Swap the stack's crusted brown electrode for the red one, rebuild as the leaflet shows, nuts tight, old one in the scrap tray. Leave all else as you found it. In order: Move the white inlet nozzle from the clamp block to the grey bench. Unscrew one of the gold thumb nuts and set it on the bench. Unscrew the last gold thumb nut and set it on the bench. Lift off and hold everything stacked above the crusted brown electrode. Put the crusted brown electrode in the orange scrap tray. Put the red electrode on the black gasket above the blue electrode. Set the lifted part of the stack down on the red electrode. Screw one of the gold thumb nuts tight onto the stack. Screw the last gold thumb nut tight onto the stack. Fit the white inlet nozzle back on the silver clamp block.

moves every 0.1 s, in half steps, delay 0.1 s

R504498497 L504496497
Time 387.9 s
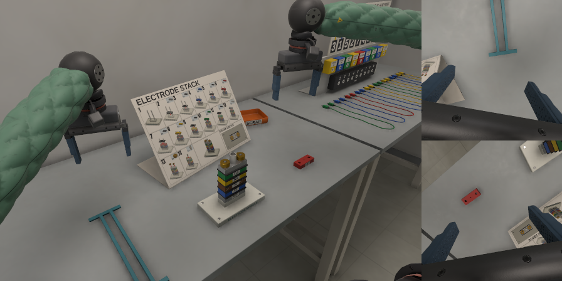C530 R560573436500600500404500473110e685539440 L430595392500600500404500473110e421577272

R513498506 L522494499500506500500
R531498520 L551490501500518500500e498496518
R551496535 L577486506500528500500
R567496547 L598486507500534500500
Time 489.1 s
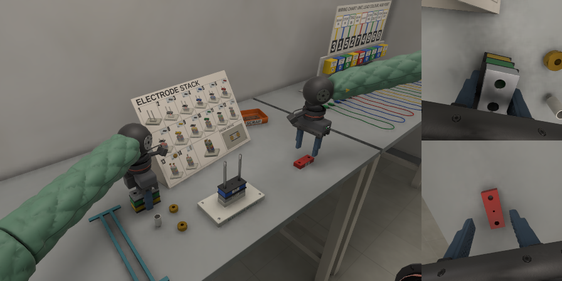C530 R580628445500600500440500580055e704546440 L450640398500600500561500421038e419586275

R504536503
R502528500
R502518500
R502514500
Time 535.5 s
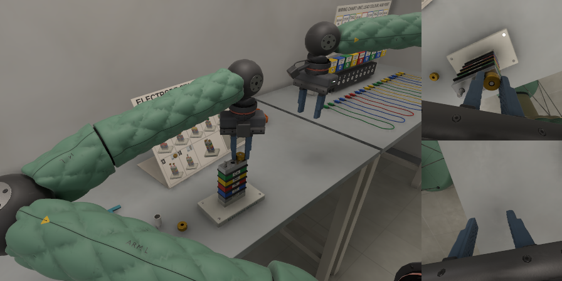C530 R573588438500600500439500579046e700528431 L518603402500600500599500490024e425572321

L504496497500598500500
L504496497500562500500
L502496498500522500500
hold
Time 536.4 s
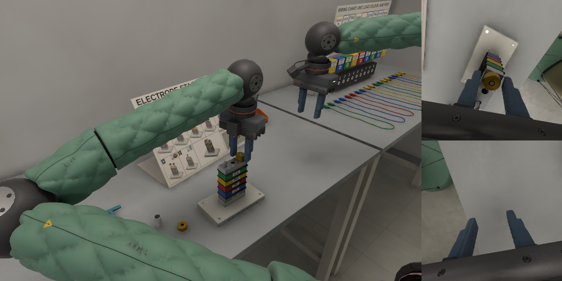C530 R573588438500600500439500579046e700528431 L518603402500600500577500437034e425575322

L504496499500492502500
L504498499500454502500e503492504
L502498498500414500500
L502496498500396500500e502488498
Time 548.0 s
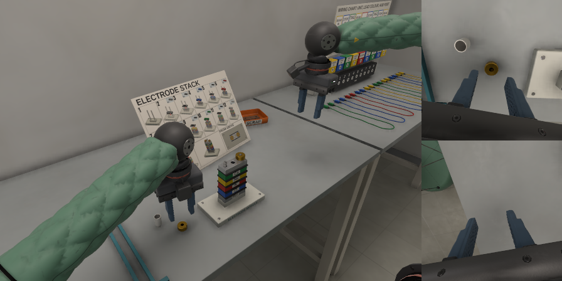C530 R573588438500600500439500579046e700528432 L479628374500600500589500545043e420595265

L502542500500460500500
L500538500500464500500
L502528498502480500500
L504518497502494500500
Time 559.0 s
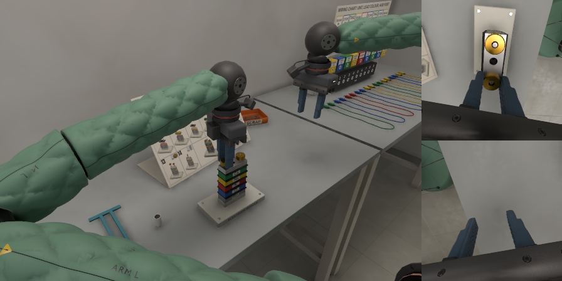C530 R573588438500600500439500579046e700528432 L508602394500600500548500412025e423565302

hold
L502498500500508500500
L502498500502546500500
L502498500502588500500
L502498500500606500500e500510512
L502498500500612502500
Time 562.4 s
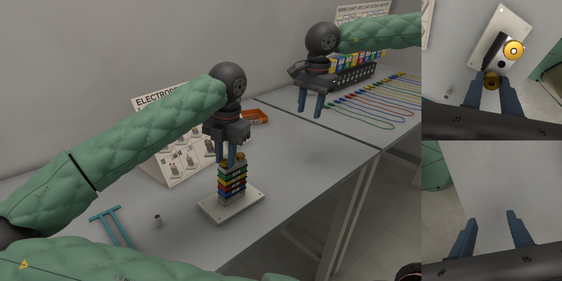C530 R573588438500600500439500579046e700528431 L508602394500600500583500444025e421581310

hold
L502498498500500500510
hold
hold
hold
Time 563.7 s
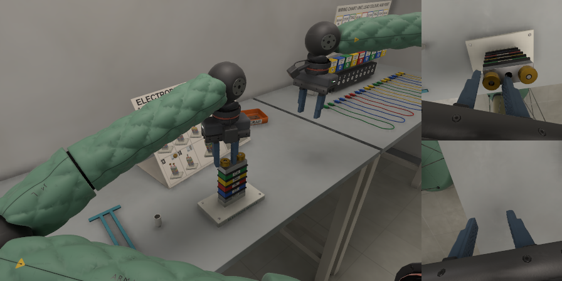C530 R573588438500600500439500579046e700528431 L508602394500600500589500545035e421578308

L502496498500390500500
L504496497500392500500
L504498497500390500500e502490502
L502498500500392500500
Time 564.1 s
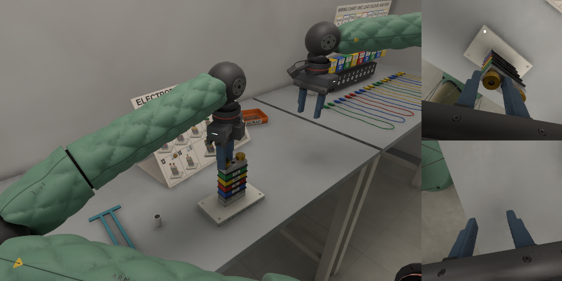C530 R573588438500600500439500579046e700528431 L508602394500600500537500593035e422577307

L502496500500390500500
L502496498500390500500e502492500
L504496497500390500500
L504496497500390500500e504486501
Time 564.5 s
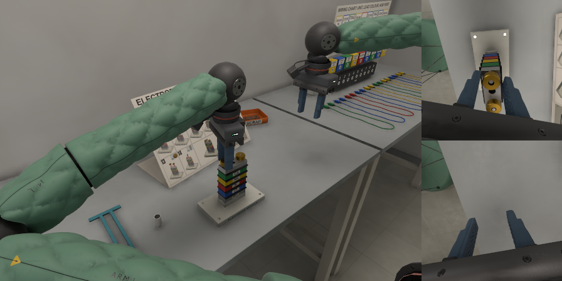C530 R573588438500600500439500579046e700528432 L507602394500600500456500590035e422575306

L504496499500392500500
L502496500500392500500
L502498498500390500500e502492502
L502498498500392500500
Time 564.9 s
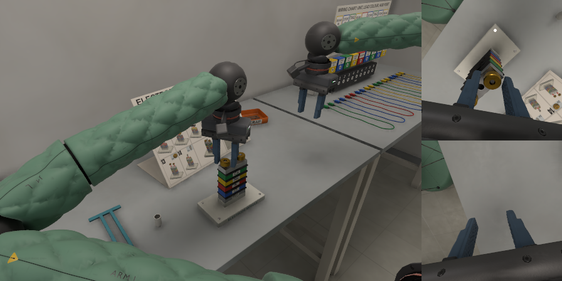C530 R573588438500600500439500579046e700528432 L508602394500600500402500519035e422571305

L502496498500388500500
L504496499500390500500e502490502
L504496499500392500500
L502496498500392500500
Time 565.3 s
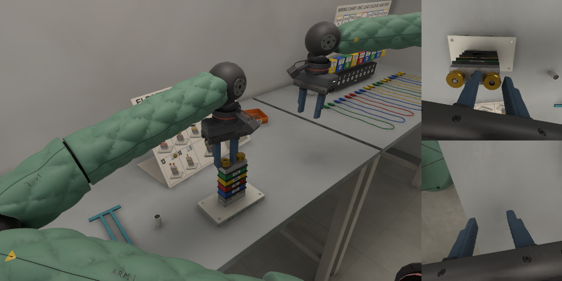C530 R573588438500600500439500579046e700528431 L508602394500600500415500448035e423570304

L502498498500392500500e502490500
L502498498500392500500
L504496499500388500500
L504496499500390500500e502488502
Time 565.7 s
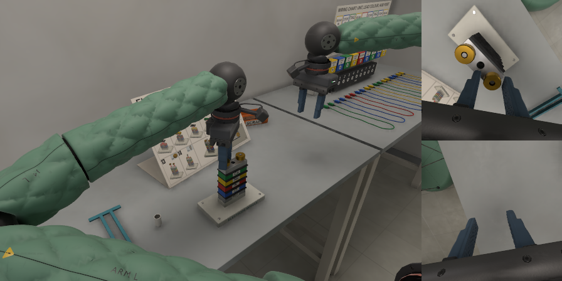C530 R573588438500600500439500579046e700528431 L507602394500600500480500402035e423567303

L502496498500398500500
L502496498502436500500
L504498497502476500500
hold
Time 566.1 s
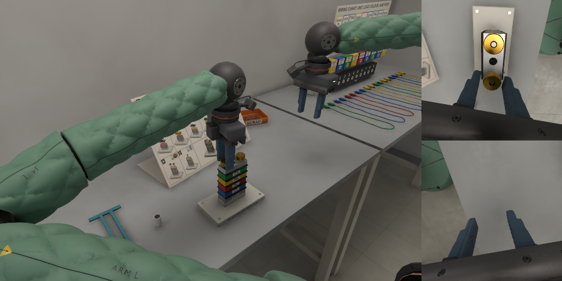C530 R573588438500600500439500579046e700528432 L507602394500600500547500412035e423566302

L502496500500500502465
L502496500
L504496497500502500500
hold
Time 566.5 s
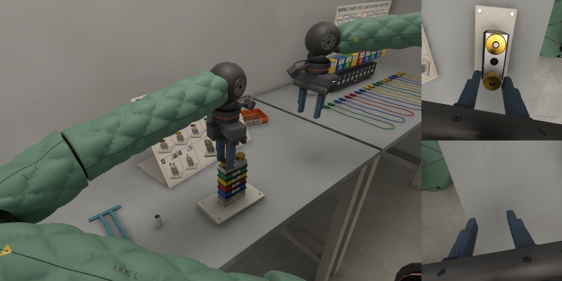C530 R573588438500600500439500579046e700528432 L508602394500600500549500413026e423565303

L502496500500508500500
L502496500500546500500
L502496500500588500500e499508508
L502496500500608500500
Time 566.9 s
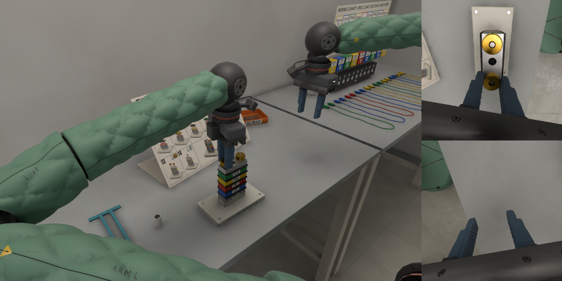C530 R573588438500600500439500579046e700528432 L508602394500600500535500407025e423566303

L502496500500610500500
L502496500500608500500e499510510
L502496500500610500500
L502496500500612500500
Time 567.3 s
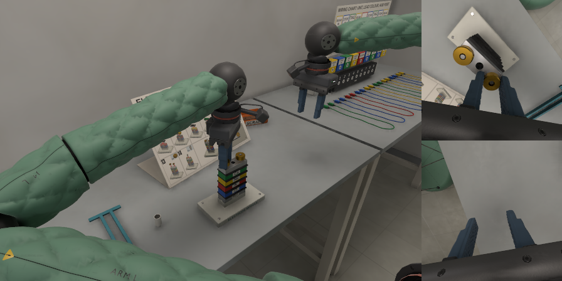C530 R573588438500600500439500579046e700528431 L508602393500600500457500410025e423568303

L502496500500610500500e500510512
L502496502500610502500
L502496502500610502500
L502496502500612500500e499510510
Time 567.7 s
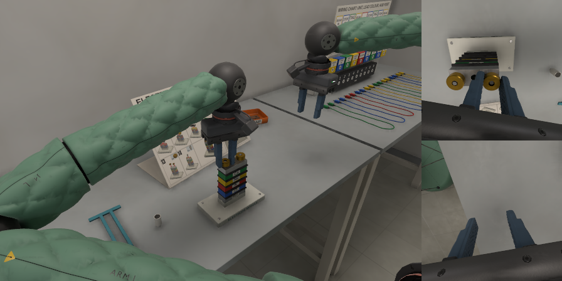C530 R573588438500600500439500579046e700528432 L507602393500600500402500482025e422572305

L504496501500610500500
L504496501502612500500
L504496501502612500500e499512510
L504496501502612500500
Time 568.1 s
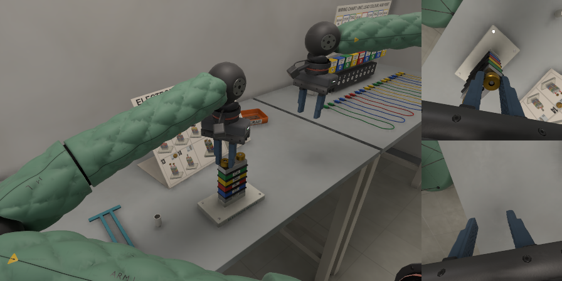C530 R573588438500600500439500579046e700528431 L507602393500600500414500551025e422573306

L504496501500610500500
L504496501500612500500e499510510
L504496501502612500500
L504496499500610500500
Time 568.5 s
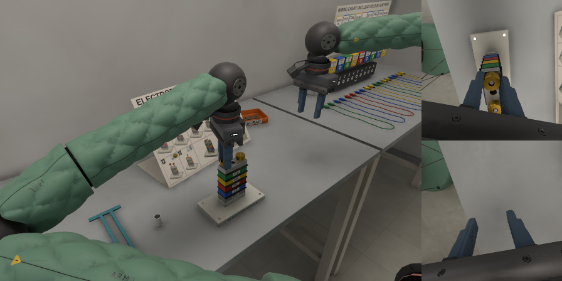C530 R573588438500600500439500579046e700528432 L507602394500600500491500600025e422576307

L506496499500610500500e499512510
L506496499500612498500
L506496499500610498500e499512508
L504496499500610500500
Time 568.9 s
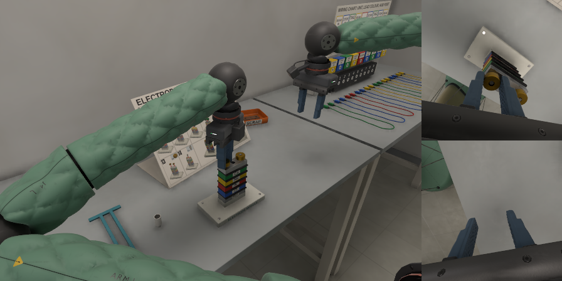C530 R573588438500600500439500579046e700528431 L507602394500600500559500580025e422577308

L504496499500612500500e499512508
L504496499500612500500
L504496499500608500500
L504496497500608500500e499512508
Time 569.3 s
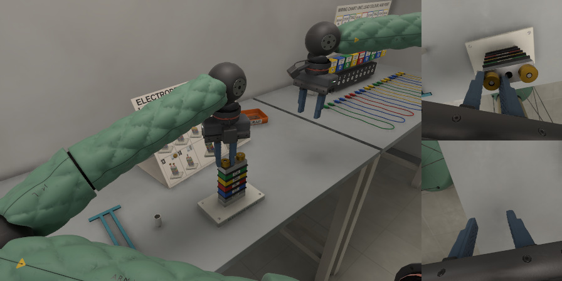C530 R573588438500600500439500579046e700528431 L507602394500600500600500501025e421580309

L504496497500604500500
L504496497500564500500
hold
hold
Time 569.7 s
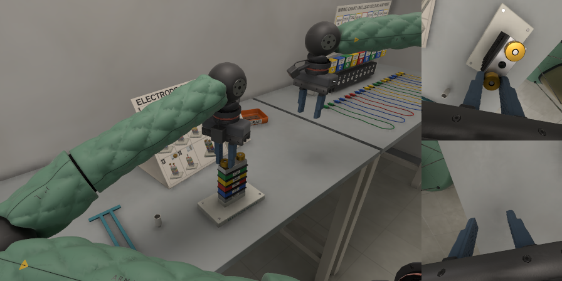C530 R573588438500600500439500579046e700528431 L508602394500600500583500445025e421582310

L504496499500500500500
L504496499500500500510
L502496498500500500509
hold
hold
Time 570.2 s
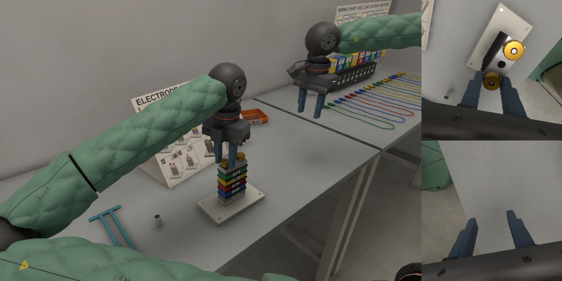C530 R573588438500600500439500579046e700528431 L507602394500600500583500444034e421582310

L504498499500492500500
L504498499500454500500e500496502
L502498500500414500500
L502496498500394500500e500494498
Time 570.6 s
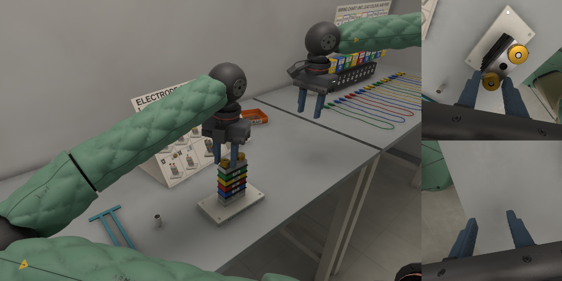C530 R573588438500600500439500579046e700528431 L508602394500600500594500465034e421581309

L504496497500390500500
L504496497500392500500e502492502
L502496500500392500500
L502496500500390500500e502490500
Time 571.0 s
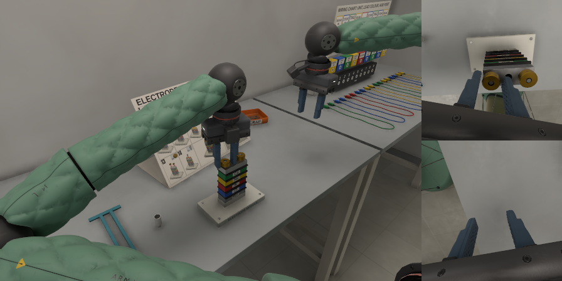C530 R573588438500600500439500579046e700528431 L508602394500600500589500545034e421579308

L504498497500390500500
L504496497500392502500
L502496498500392500500e502490500
L502496500500390500500
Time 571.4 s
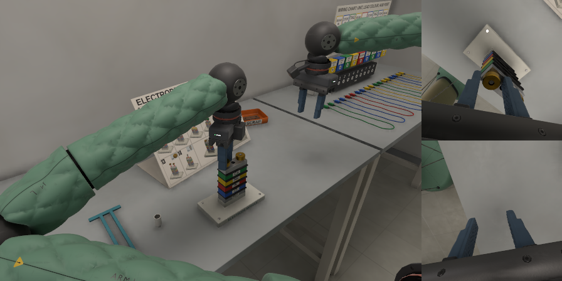C530 R573588438500600500439500579046e700528431 L508603394500600500527500596034e422577307

L502496498500390500500
L504498497500392500500e502492502
L504496497500392500500
L504496499500388500500e502488502
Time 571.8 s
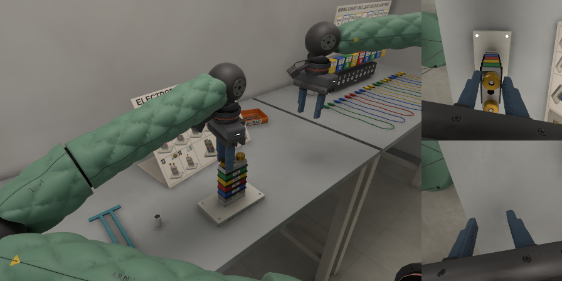C530 R573588438500600500439500579046e700528431 L508602394500600500447500585034e422575306

L502496500500392500500
L502496500500388500500
L502498498500390500500e502492500
L504498497500390500500
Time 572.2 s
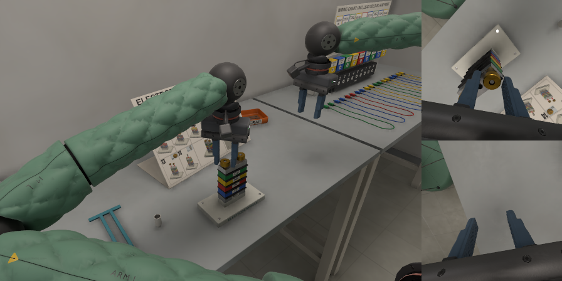C530 R573588438500600500439500579046e700528432 L508602394500600500402500518034e422573305

L504496497500390500500
L502496500500390500500e502488500
L502496500500390500500
L504496497500390500500
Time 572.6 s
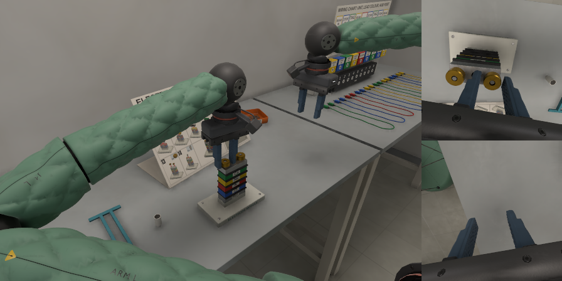C530 R573588438500600500439500579046e700528431 L507602394500600500420500439034e422570304

L504498497500392500500e502492502
L502498498500390500500
L502496498500388500500e504486499
L502496500500392500500
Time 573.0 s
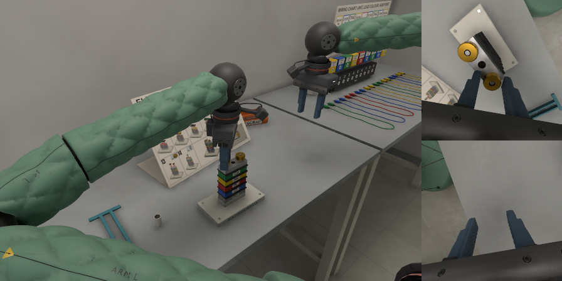C530 R573588438500600500439500579046e700528431 L508602394500600500490500400034e423568303

L504494499500396502500
L504498497500436500500
L502498498502480500500
hold
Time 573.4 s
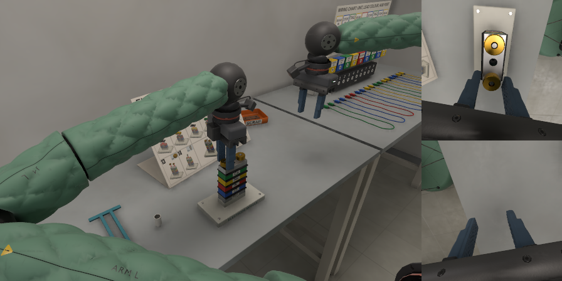C530 R573588438500600500439500579046e700528431 L508603394500600500548500412034e423566302

L502496500500500500466
L504496499
hold
hold
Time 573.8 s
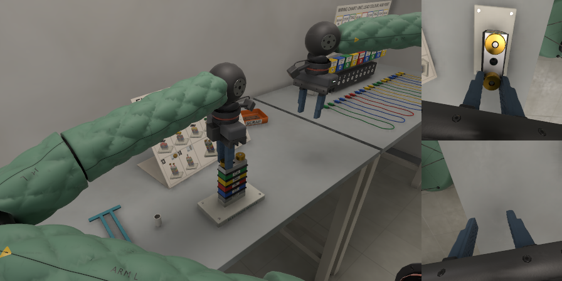C530 R573588438500600500439500579046e700528432 L507602394500600500548500413025e423566302

L504496499500508500500
L504496499500546500500e501502508
L504496499500588500500
L504496499500608500500
L502496500500612500500e497510508
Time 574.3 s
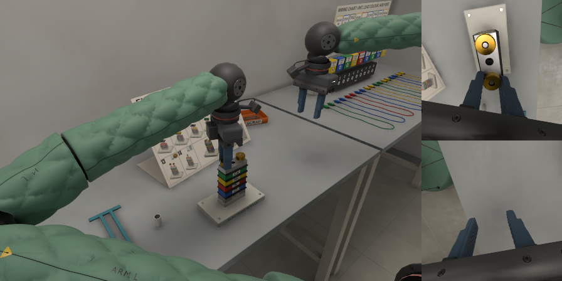C530 R573588438500600500439500579046e700528431 L507603394500600500507500400025e423568303

L502496500500612500500
L502496500500612500500
L504496499500612500500e497514510
L504496499500610500500
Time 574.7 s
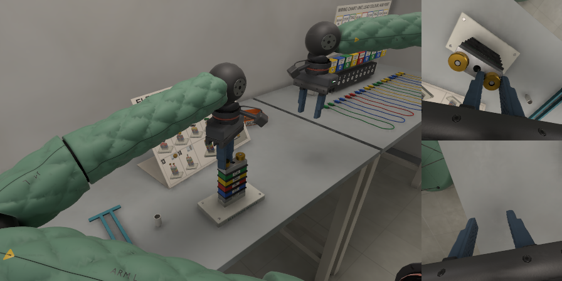C530 R573588438500600500439500579046e700528431 L507603394500600500430500428025e423570304

L504496499500608500500e499508510
L504496499500610500500
L504496499500612500500
L504496499500614500500e499512510
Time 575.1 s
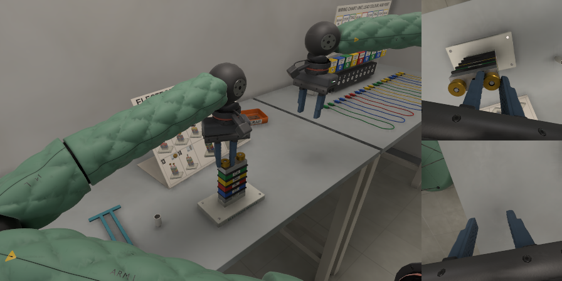C530 R573588438500600500439500579046e700528431 L507603394500600500400500491025e422571305

L504496499500612500500
L504496499500610500500
L504496499500612500500e499510510
L504496499500612500500
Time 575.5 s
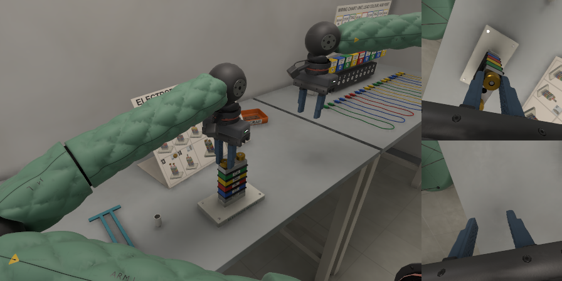C530 R573588438500600500439500579046e700528431 L507603394500600500435500576025e422574306

L504496499500610500500
L504496499500610500500e499514510
L504496499500610500500
L504496499500612500500e502510512
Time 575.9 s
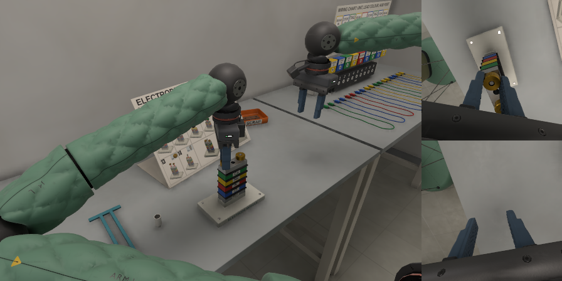C530 R573588438500600500439500579046e700528431 L507603394500600500501500600025e422576307

L504496499500612500500
L504496499500610500500e502510512
L504496499500612500500
L504496499500612500500
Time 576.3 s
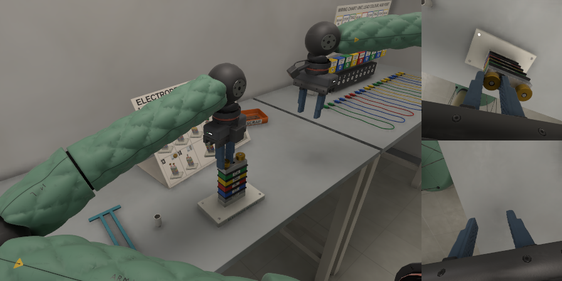C530 R573588438500600500439500579046e700528431 L507603394500600500574500567025e421578308

L504496499500608500500e501508510
L504496499500608500500
L504496499500608500500
L504496499500602500500e499514510
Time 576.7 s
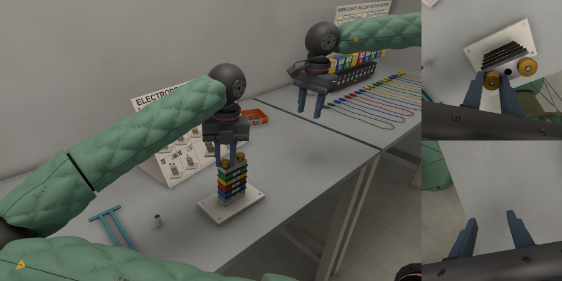C530 R573588438500600500439500579046e700528431 L507603394500600500599500489025e421580309

L504496499500564500500
hold
L504496499500504500500
hold
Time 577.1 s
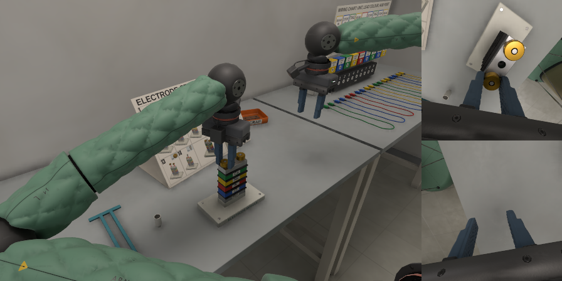C530 R573588438500600500439500579046e700528431 L507603394500600500583500444025e421582309

hold
L504496499500498502510
L504496499500498502509
L504496499500500500500
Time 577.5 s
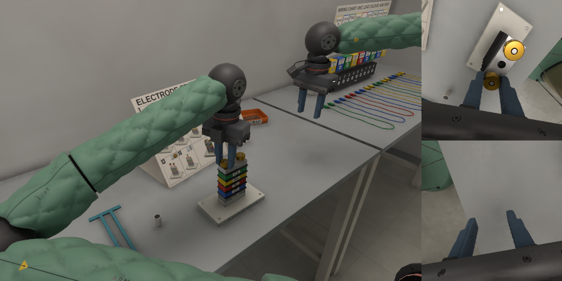C530 R573588438500600500439500579046e700528431 L507603394500600500583500444025e421581310

hold
L502496498500492500500
L502498498500454500500
L502498498500412500500e500494498
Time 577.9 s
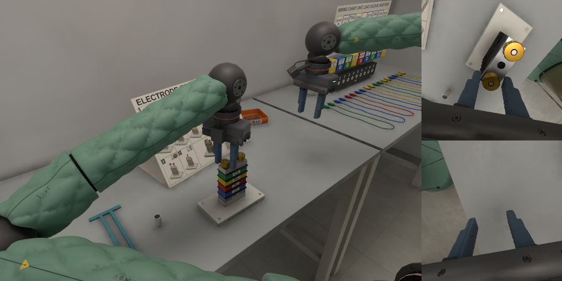C530 R573588438500600500439500579046e700528431 L508603394500600500590500456034e421581310

L502496498500392502500
L502494498500392502500
L504498499500392500500e500492498
L502498500500390500500
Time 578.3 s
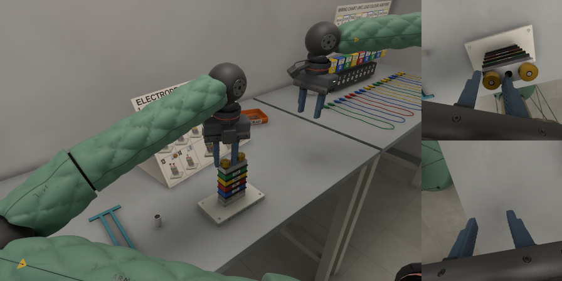C530 R573588438500600500439500579046e700528431 L508603394500600500597500525034e421580309

L502496498500390500500
L504496497500390500500e502490500
L504496499500392502500
L504496499500392502500
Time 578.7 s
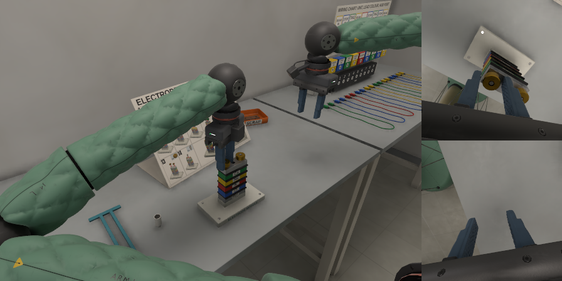C530 R573588438500600500439500579046e700528431 L507603394500600500546500589034e422577307

L502496500500390500500e500494500
L502498498500390500500
L502498498500392500500e502490500
L504496497500392500500
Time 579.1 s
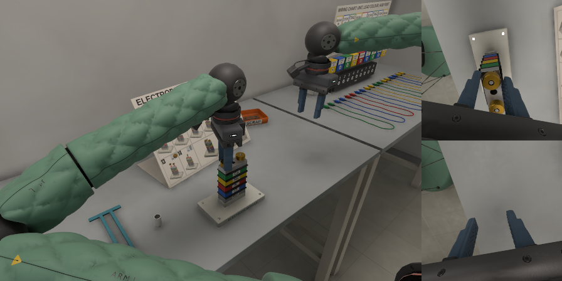C530 R573588438500600500439500579046e700528431 L508603394500600500465500594034e422575307

L504496497500392500500
L504496499500392500500e502490502
L502496500500390500500
L502496498500388500500
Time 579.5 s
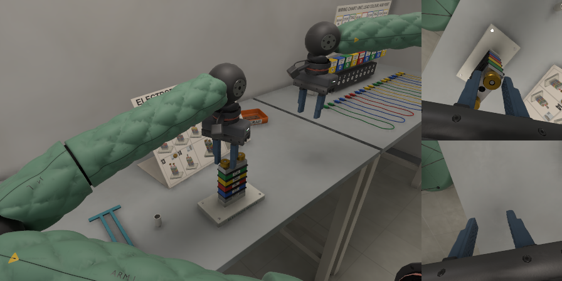C530 R573588438500600500439500579046e700528432 L508603394500600500408500538034e422573306

L502498498500390500500e502492500
L502496498500390500500
L504496497500392502500
L504496499500390500500e502490502
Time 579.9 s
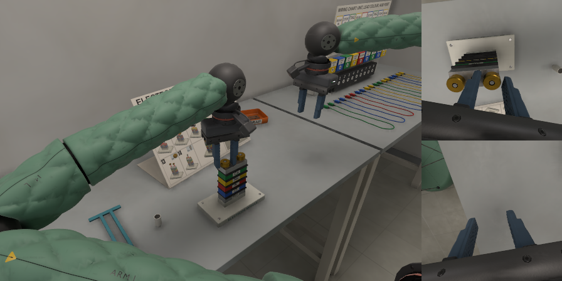C530 R573588438500600500439500579046e700528432 L507603394500600500410500457034e422571304

L502498500500390500500
L502496498500390500500e504486499
L504496497500390500500
L504496499502392500500
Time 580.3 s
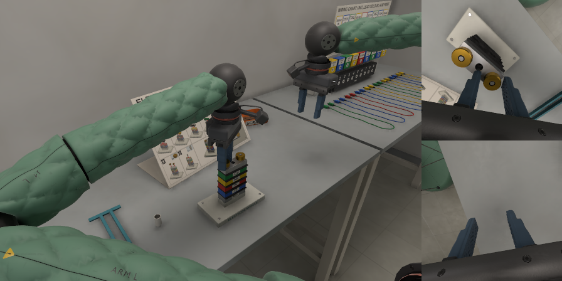C530 R573588438500600500439500579046e700528431 L508603394500600500470500405034e423568303

L502498500500390500500e502492502
L502496498500400500500
L502496498500434502500
hold
